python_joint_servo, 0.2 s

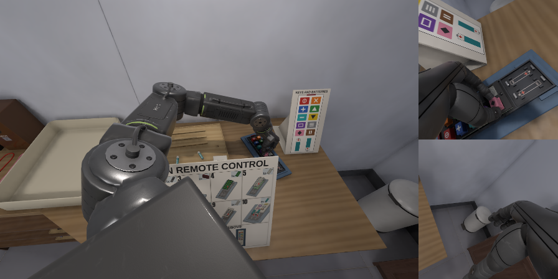R joints 123 49 -98 114 83 -81 66, 505 -161 379, 0 0 -100, 100 0 0, 81, tips 13 -10 103, 18 89 104, 3 89 105, -11 90 102, -24 88 86. L joints 62 56 -81 93 71 -50 29, 534 243 44, -24 -11 -96, -95 25 21, 5, tips 13 -26 104, 13 -50 105, 5 -38 53, -8 -35 47, -18 -35 43. Torso joints 693. Base. Head 53 49. Camera 101 62 599, 39 52 -76, 80 -61 0
right.servo_j([2.144, 0.856, -1.713, 1.988, 1.445, -1.411, 1.147])
right.gripper.move(0.081)
right.move_thumb(0.013, -0.010, 0.103)
right.move_index(0.018, 0.089, 0.104)
right.move_middle(0.003, 0.089, 0.105)
right.move_ring(-0.011, 0.090, 0.102)
right.move_little(-0.024, 0.088, 0.086)
left.servo_j([1.088, 0.982, -1.410, 1.631, 1.231, -0.881, 0.498])
left.gripper.move(0.005)
left.move_thumb(0.013, -0.026, 0.104)
left.move_index(0.013, -0.050, 0.105)
left.move_middle(0.005, -0.038, 0.053)
left.move_ring(-0.008, -0.035, 0.047)
left.move_little(-0.018, -0.035, 0.043)
torso.move(0.693)
base.move(0.000, 0.000, 0.000)
head.move(0.920, 0.861)

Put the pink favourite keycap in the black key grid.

left.servo_j([1.085, 0.977, -1.410, 1.615, 1.238, -0.874, 0.483])
left.gripper.move(0.000)
left.move_thumb(0.013, -0.029, 0.103)
left.move_index(0.013, -0.047, 0.104)
left.move_ring(-0.008, -0.036, 0.047)
